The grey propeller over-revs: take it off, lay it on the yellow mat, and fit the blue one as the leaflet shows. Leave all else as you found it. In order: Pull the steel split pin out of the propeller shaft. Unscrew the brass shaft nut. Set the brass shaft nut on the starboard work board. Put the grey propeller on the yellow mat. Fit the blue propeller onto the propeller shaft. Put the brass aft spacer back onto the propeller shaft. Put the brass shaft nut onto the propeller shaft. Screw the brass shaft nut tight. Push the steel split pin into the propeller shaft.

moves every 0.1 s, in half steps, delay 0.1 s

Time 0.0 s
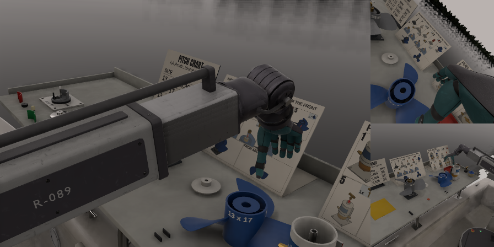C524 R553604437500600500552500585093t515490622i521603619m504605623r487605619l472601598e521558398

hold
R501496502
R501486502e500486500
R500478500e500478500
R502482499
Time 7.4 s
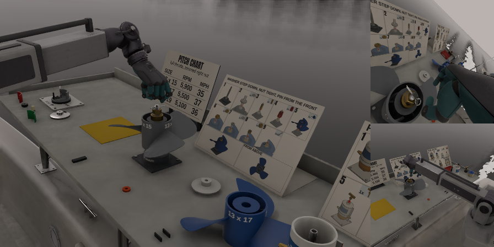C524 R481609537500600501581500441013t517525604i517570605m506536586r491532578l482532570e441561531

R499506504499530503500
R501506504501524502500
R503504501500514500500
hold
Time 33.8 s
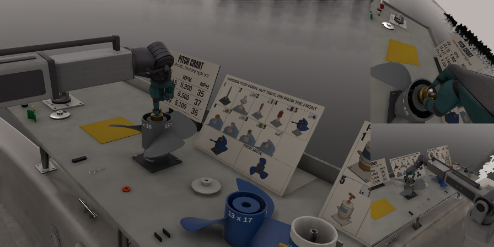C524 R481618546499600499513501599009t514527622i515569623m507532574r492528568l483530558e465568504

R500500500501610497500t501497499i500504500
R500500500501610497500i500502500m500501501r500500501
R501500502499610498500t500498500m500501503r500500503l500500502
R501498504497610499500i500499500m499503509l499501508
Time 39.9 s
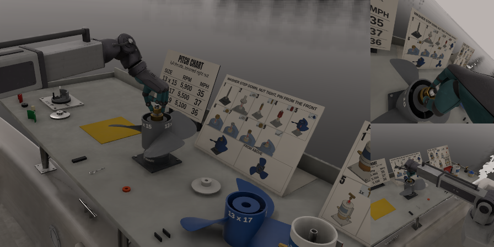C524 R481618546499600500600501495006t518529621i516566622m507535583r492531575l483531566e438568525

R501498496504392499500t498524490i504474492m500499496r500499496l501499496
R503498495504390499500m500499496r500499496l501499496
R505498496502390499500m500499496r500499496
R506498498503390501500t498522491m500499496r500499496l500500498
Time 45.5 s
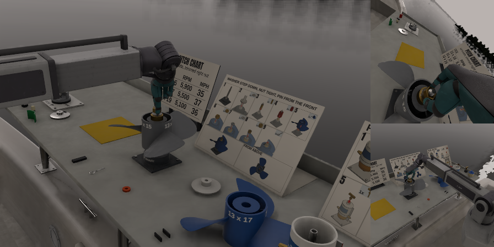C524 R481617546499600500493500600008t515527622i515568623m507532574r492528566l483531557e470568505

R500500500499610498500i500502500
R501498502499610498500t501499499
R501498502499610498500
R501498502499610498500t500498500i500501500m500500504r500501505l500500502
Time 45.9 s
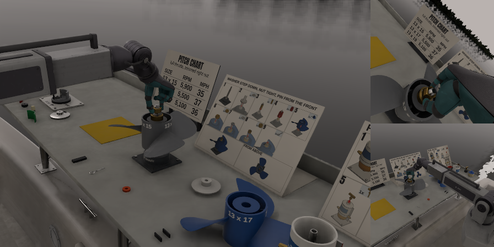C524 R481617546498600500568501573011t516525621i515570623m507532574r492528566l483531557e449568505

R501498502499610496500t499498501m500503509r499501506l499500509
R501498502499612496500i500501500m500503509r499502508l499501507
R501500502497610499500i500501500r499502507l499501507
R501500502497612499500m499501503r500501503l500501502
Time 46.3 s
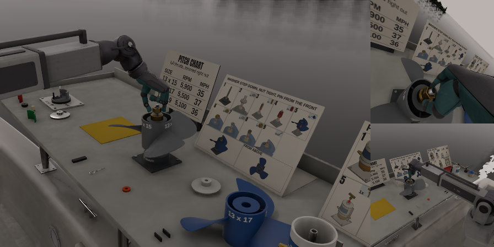C524 R481617546499600501600501501015t516523622i515571623m507534582r491530574l482531564e438568520

R503498501497610499500m499501503r500501503l500501505
R503498501498612501500
R501500504496610501500m500501502l500501504
R501500504496602501500t500502500m500501502
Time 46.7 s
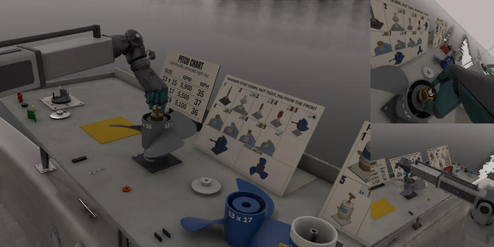C524 R481617546500600502569501427016t515523622i515572623m506535585r491531578l482532569e443568540

R503500503496564501500t500505500i500497500
R503500501499516503500i500493500m500501501l500500501
R500500500499458503500t499505500i500491499
R499500498500414500500t499504500i499501500
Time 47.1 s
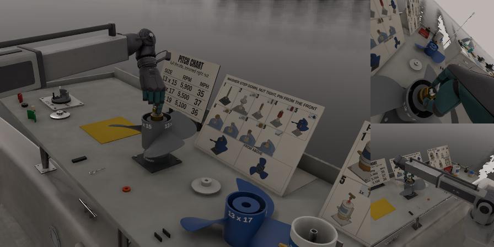C524 R482617546500600501543501409011t516527622i515569623m506536587r491531579l482532570e452568550

R500500500500394500500t500501500i500502500
R500500500500390500500t501509497i502489498m500499498r500500498l501500499
R500500500501388497500t501518493i503477495m500498496r500499496l501499496
R499500498501390497500t501526489i505470491m500498496l502499496
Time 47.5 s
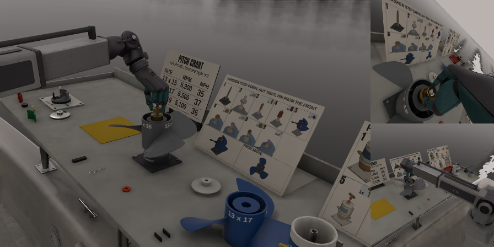C524 R481617546499600500594501465009t517529622i515568623m506536586r491531578l482532570e440568536

R501498497502390499500m500498496r500499496l502499496
R501496497502390499500t499524490m500498496r500499496l501499496
R503496495504390499500t501524490i496478492m501498496r500499496l501499496
R505496496504390499500t504524489m501499496r500499496l501499496
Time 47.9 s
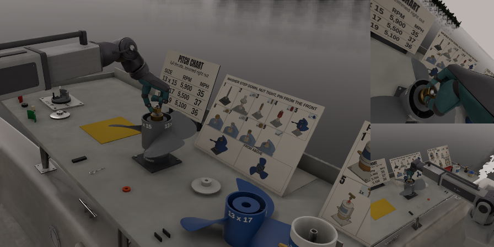C524 R481617546499600499590501544001t514531621i525560622m506533581r491530573l483531564e439568516

R507496496502390499500t506524489m500499496r500499496l501500496
R509496495503390501500t505524490m500499496r500499496
R508498497503390501500t502523490m500499496r500499496l500500498
R508498499503390501500m500499496r500499496l500500498
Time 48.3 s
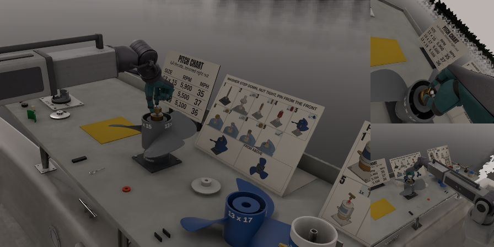C524 R480617546500600499529501596000t520532621i520563623m507532576r492529569l484530559e454568504

R508498499503388501500
R511498501503396501500t499517493i500482494m500500498
R511498503501436502500t499506498i500494498m500500501r500500501l500500501
R509498503501486502500t498500500i500501500
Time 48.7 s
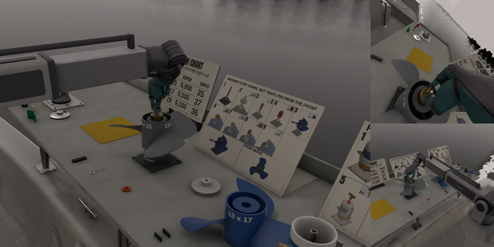C524 R481617546501600500455500589001t524532621i519563623m507531572r492528567l483530557e474568507

R507498502501542502500t496499500m500500502
R507500502501586502500t496499500
R504500501501606502500i500499500
R503500501500610500500t498498500i501501500
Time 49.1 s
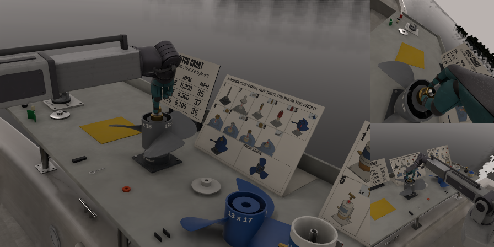C524 R481617546499600500492500600005t522529621i520567623m507531574r492528568l483530558e470568505

R502500499499610498500t496494500i499504500m500501504r500501503l500500502
R502500499499610498500t494493500i498506500m500503508r500502505l500500505
R498500501499608498500t495495500i496506500m500503508r500501505l499501510
R496500501499608498500t497499501i496503500m500503507r499502506l499502509
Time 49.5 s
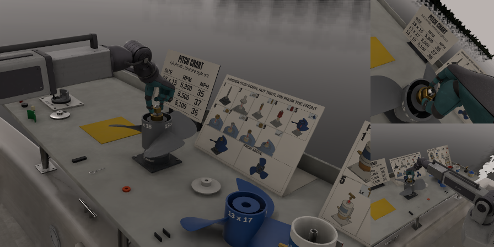C524 R482617546499600500568501573015t517523621i518572623m507533580r492529572l483530561e449568505

R499500503497610499500i498500500m499502505l499501505
R501500502497610499500i499498500r500501502l500501502
R501500502497610499500m500501502r500501501l500501502
R501500502498610501500m500501501l500501502
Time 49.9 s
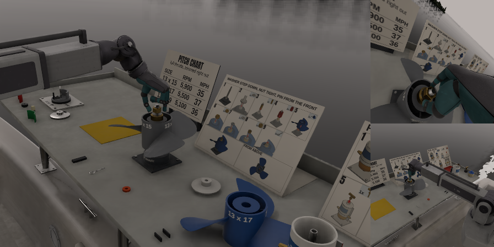C524 R481617546499600502600501501017t516522622i516573623m506535586r491531577l482532568e438568520

R501500502496610501500l500501502
R501500502494610502500
R501500502496610501500
R501500502497604503500
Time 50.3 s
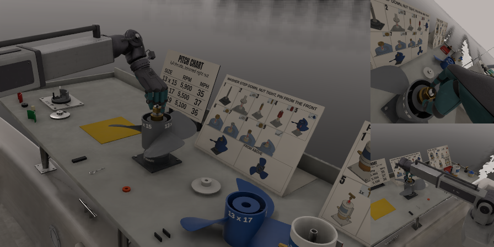C524 R481617546501600502569501428017t516523622i515572623m506536587r491532578l482532570e442568540

R500500500497564503500
R500500500497524503500
hold
hold
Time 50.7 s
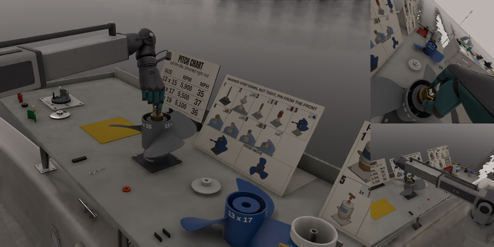C524 R481617546501600501536501407017t516523622i515572623m506536587r491532578l482532570e452567550

hold
hold
Rt500504500i500494500
R502500499500490500500t500506500i500493500
R502500499500452500500i500493499
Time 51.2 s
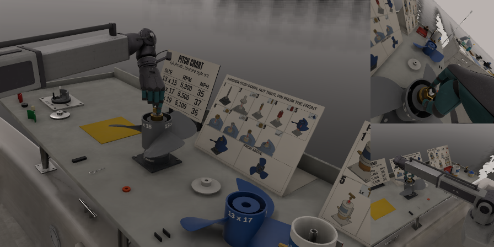C524 R481617546500600501537500407013t516524622i515569623m506536587r491532578l482532570e452568551

R500500500500412500500t500505500i500499500
R500498500500394500500i500499500
R500498500500390500500t500510496i502489498m500499498r500499498l501500500
R502500499502388499500t501519492i504477494m500498496r500499496l501499497
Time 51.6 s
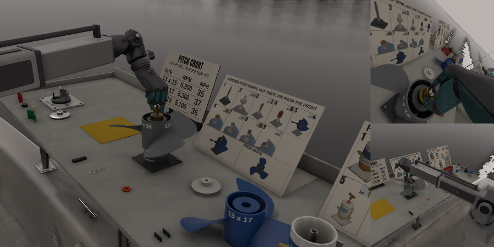C524 R481617546499600500584501446010t516528623i515569623m506536587r491532578l482532570e442568541

R500500500504390499500t502526489i505470491m500498496l502499496
R500498500504390499500t502526489m500498496r500499496l502499496
R500498500502388499500m501498496r500499496l502500496
R499500498502388499500m501499496r500499496l501499496
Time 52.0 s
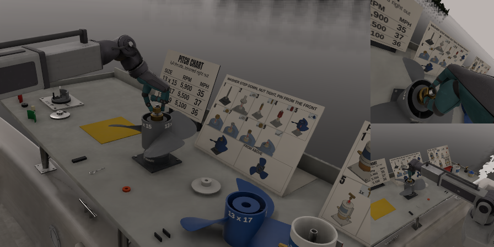C524 R481617546499600499597501526006t516529622i515566623m506534582r491530574l483531565e438568520

R499500498504392499500m500499496r500499496l501499496
R502500499504392499500m500499496r500499496l500499496
R502500499503390501500t503524490m500499496r500499496
R502500499503390501500m500499496r500499496l500500498
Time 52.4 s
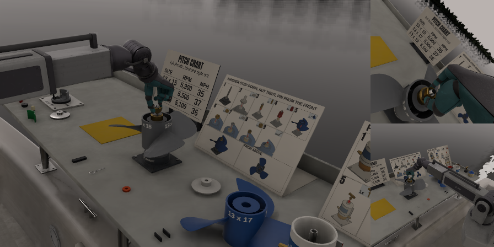C524 R481617546500600499548501588005t515530622i515566623m507533577r492529570l483530560e449568505

R502498499503390501500m500499496r500500496l501501498
R503498501501390502500
R504500501501396502500t502519493i503479494m500500498r500500498l500500499
R503500501501436504500t501507498i501493499m500500501r500499500l500500501
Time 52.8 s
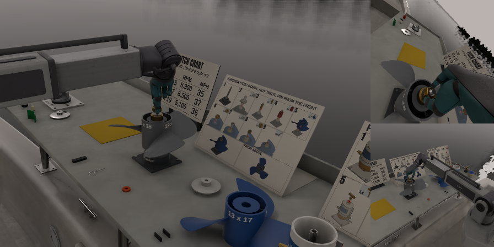C524 R481617546501600500469500595004t516529622i515566623m507532573r492529566l484531557e470568505

R503500501501484504500t499500500i500501500r500500501l500499501
R501500502499542503500t499500500i500501500m500500502
R501500502498586501500t499500500i500501500r500500501
R500500500500606500500t499500499i500501500
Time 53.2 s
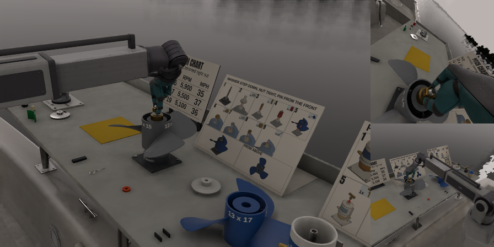C524 R481617546500600500473500596007t516527622i515568623m507532574r492529567l483530558e474568507

R500500500502610499500t500498499i500503500
R500498500502610499500t500494500i500506500m500501503r500501503l500501504
R500498500499610498500i500505500m500502507r500502505l500500505
R499498503499610498500t500497500i500503500r500502506l499501509
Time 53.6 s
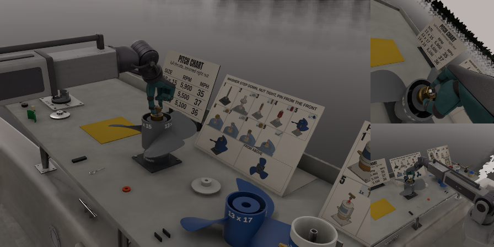C524 R481617545498600500552501586014t515524622i515572623m507532576r492529570l483530560e454568503

R499498504499610498500i500499500m500501505r499502506l499501507
R501498504499610498500t500501500m499501503r499501503
R503498503497610499500m499501503r500501503l500501502
R503498503497610499500m500501503l500501502
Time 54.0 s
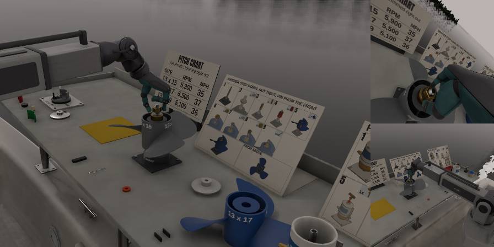C524 R481617546498600501598501522016t515522622i515573623m506534583r491531576l482531567e440568515

R503498501497612497500m500501503r500500501l500501502
R503500501497610499500m500501502l500501503
R503500501496612501500m500502502
R503498501496612501500
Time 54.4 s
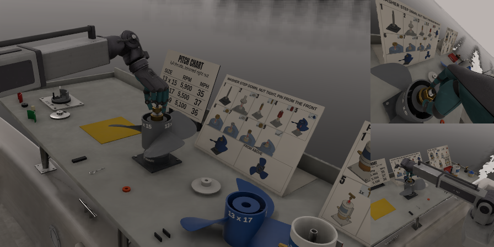C524 R482617546500600502582501443016t515523622i515572623m506535586r491531578l482532570e440567535

R501498502496602501500t500501500i500498500
R501500502496564501500t500505500i500494500
R503500501498516501500t500508500
R500500500501458502500t500504500i500494499
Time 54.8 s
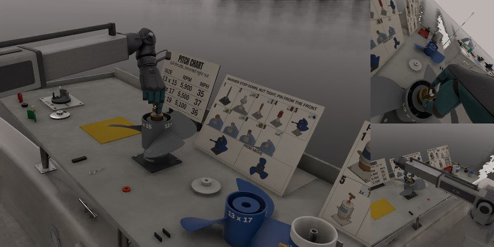C524 R482616546500600501538500407012t515525622i515569623m507537587r491531578l482532570e452567550

R500500500501414502500t500504500i500499500
R499500498500394500500t500508497i501489498m500499498r500500498l501500499
R500500500499390498500t500518493i503479495m500498496r500499496l501499497
R499500498499390498500t501526489i505470491m500498496l502499496
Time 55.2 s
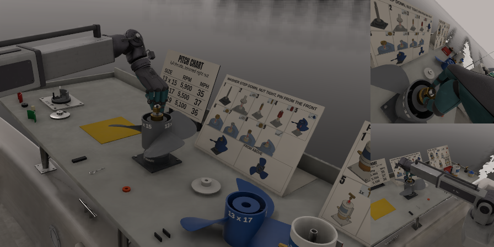C524 R482617546499600500584501446009t516528622i515567623m507536586r491531578l482532569e443567540

R499500498502390499500i505472491m500498496r500499496l502499496
R500500500502390499500m500498496r500499496l502500496
R500498500502388499500m500498496r500499496l501499496
R499498498504390499500m500499496r500499496l501499496
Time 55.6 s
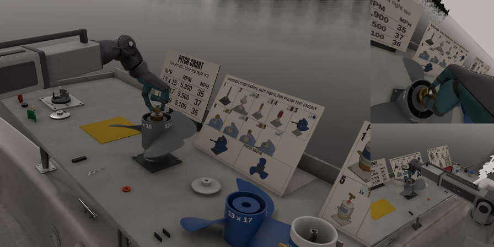C524 R481617546499600499597501526005t516529621i515566623m507534581r492530573l484531564e438567520

R499500498504390499500t502524490m500499496r500499496l500499496
R502500499503388501500m500499496r500499496
R502498499503390501500m500499496r500499496
R502500499503390501500m500499496r500499496l501501498
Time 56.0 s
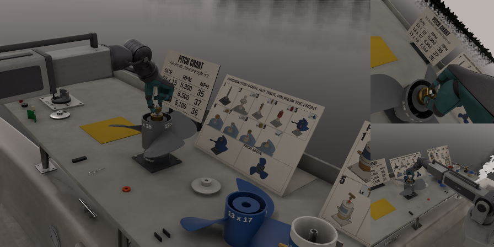C524 R481617546500600499548501588005t515529621i515566623m507532576r492529569l483530559e450567505

R503500501503390501500
R503500501503390501500t503524490m500500497r500500496l500501499
R503500501501396502500t502519493i503479494r500500498
R503498501501436502500t501507498i501493499m500500501r500501500
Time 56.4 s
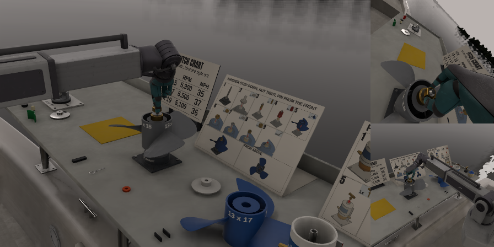C524 R481616546501600500469500595005t515529621i516565623m507532572r492528566l483531557e470567505

R503500501501484504500t499500500i500501500r500500501l500500501
R502500499499542503500t498500500r500500501
R500500500499586503500t499500500i500501500
R500500500500606500500t499499500i500501500
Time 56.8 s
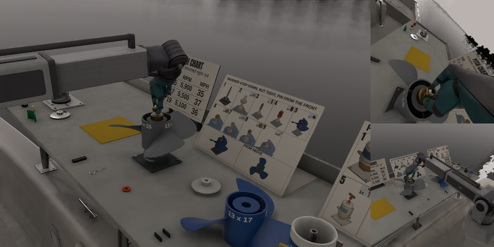C524 R481616546500600500473500596007t515527622i515567623m507532574r492528567l483531557e474567507

R500498500500610500500t500497500i500503500
R501498502499612498500t500496500i500504500
R501498502499612498500t501497499i500503499
R501498502501610497500m500500501r500500501
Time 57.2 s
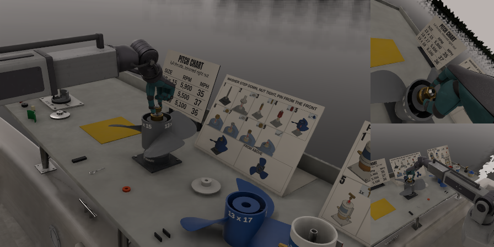C524 R481616546498600500551501586012t514524622i515571623m507532574r492528567l483531557e454567504

R501498502499610498500t501499500m500501503r500501505l500500502
R501500504499610498500t500499501i500500501m500503509r500501506l500499506
R501500504497610497500r499502508l499501507
R501498502497612497500m500502506r499502506l499501507
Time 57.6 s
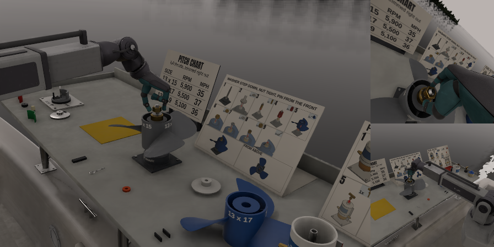C524 R481617546498600501598501521016t515522622i516573623m507533579r492529572l483530561e440567515

R503498501497610499500m500501503l499502507
R503498501497610499500m499502504r500501502l500501506
R503500501496610501500
R501500502496612501500
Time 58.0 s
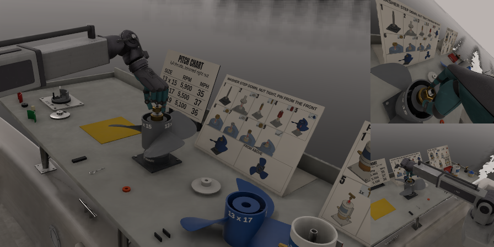C524 R481616546500600502582501443017t515522622i516572623m506536585r491531578l482532569e440567535

R503500501496604501500
R503500501496564501500
R503498501498522501500
hold
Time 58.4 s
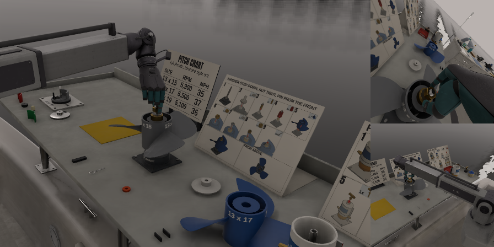C524 R481616546501600501537500407017t515522622i516572623m506536586r491531578l482532570e452567550

R500500500499502503500
hold
hold
R500500500500498500500t500502500i500494499
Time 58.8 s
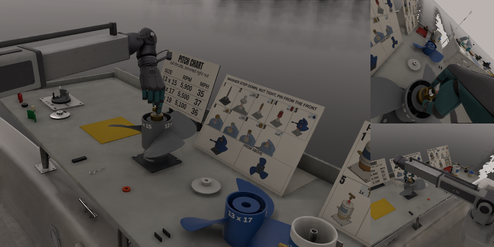C524 R481616546500600500536500407017t515522622i516572623m506536586r491531578l482532570e453567551

R500500500500490500500t500506500i500491499
R500500500500452500500t500505500i500493499
R502500499502414499500t500505500i500502500
R500500500502394499500t500501500
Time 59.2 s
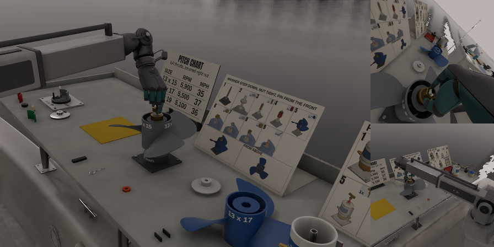C524 R481616546499600500557501418010t515527622i515567623m506536586r491531578l482532570e449567548

R501500502502390499500t500509497i501491498m500499499r500500498l500500499
R502498499501388497500t501519493i503478495m501498496r500499496l501500497
R502498499501388497500t501526489i504471491l502499496
R499498498502388499500i504474492m500498496r500499496l502499496
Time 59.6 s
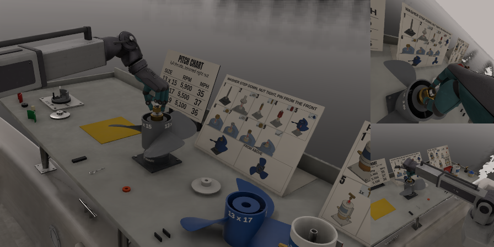C524 R481616546499600500599501485007t516529621i515566622m506535584r491531576l482532568e439567530

R499498498504390499500m500498496r500499496l501499496
R502498499504392499500m500498496r500499496l501499496
R502498499502390499500t501523491m500499496r500499496l501499496
R502500499503390501500m500499496r500499496l501500496
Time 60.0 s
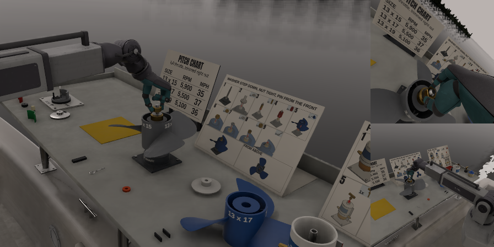C524 R481616546500600499579501561005t516529621i515566622m507533579r492530572l483530562e442567511

R504500499503388501500m500499496r500499496
R504498501503390501500m500499496r500499496
R504498501503390501500t500523491m500499496r500499496l500501498
R504500501503390501500
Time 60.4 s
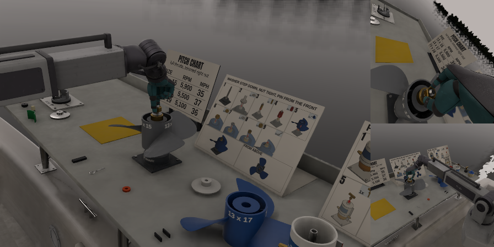C524 R481616546501600499509501600005t517529621i515565622m507532575r492528568l484530559e459567504

R504498501501398504500t499518494i503481495m500500498
R503498501501436504500t500506498i501493499m500500501r500500501l500500501
R503498501501484502500t500499500i500501500
R503500501501542502500m500500502
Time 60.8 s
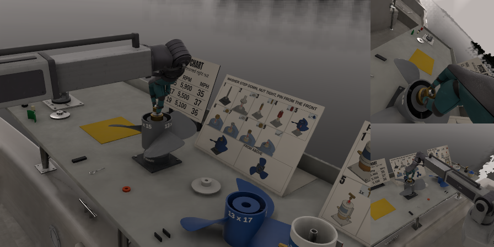C524 R481616546500600501453500588006t518528622i515566623m507532573r492528567l483531557e477567509

R503500501499586503500t499499500
R500500500500606500500i500501500
R498500501500610500500t501498500i500502500
R498498501500612500500i500502500
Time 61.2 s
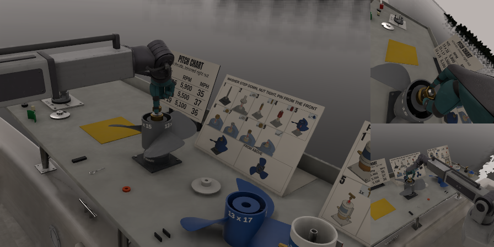C524 R482616546499600500513500599010t516526622i515569623m507532575r492528568l483531558e465567504

R501498502499610498500t501499499
R501498502499610496500m500500501r500500501l500500501
R500500500499610498500t499498500i500501500m500501503r500502505l500500502
R501500502499610498500t498498501l500499506
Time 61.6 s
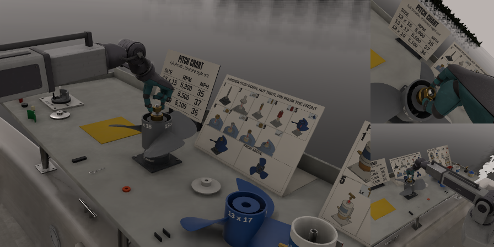C524 R481616546498600500581501558012t517524621i515570623m507532575r492528568l483531558e445567508

R501500504499610496500i500501500m500503506r499502507l499500509
R501498504497610497500i500501500m500503506l499501508
R501498502497610499500m499502505
R503498501498610501500m499501503r500501502l500502504
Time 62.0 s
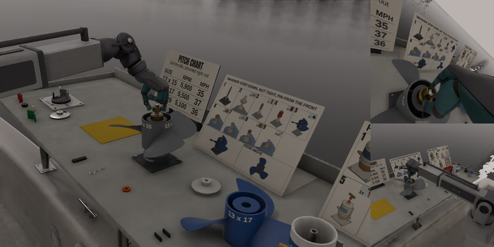C524 R481616546499600501598501481016t516522622i515572623m507535582r491530576l482531567e438567525

R503500501498612501500m500501503
R501500504496612501500m500501503
R501500502496602501500
R503500501496564501500m500501502
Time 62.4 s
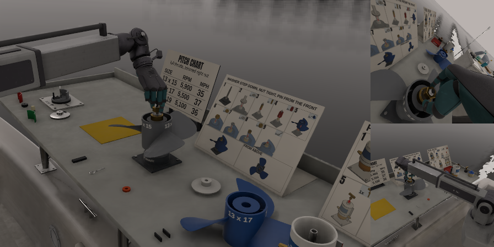C524 R481616546500600502553501415017t516522622i516572623m506536585r491531578l482532570e446567545

Rl500500501
Rm500500501
hold
Rt499502500i499501500
Rt499506500i499498500
R500500500500492500500i500494500
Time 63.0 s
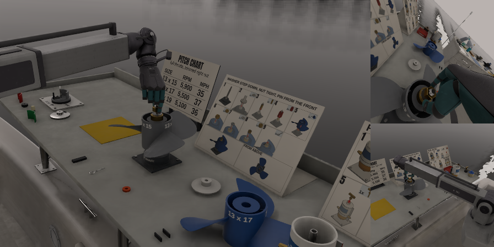C524 R481616546500600500536500407017t515523622i515572623m506536587r491531578l482532570e452567551

R500500500500458500500t500505500i501491500
R500498500500420500500t500505500i500496500
R500498500502402499500t500502500i500501500
R500498500502400499500t501509497i502489498m500499498r500499498l500500499
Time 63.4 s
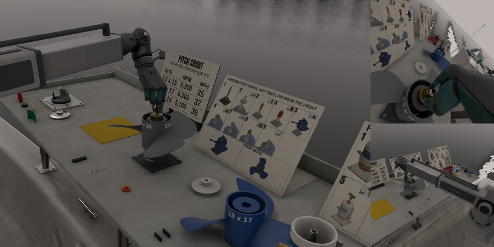C524 R481616546500600500563500422009t515528622i515568623m506536587r491531578l482532570e446567546

R502500499502400499500t502519493i504477495m500498496r500499496l501499497
R502500499502398499500t502526489i505470491m500498496l502499496
R500500500501398497500m500498496r500499496l502499496
R500500500501400497500t504527489i503471491m500498496r500499496l502500496
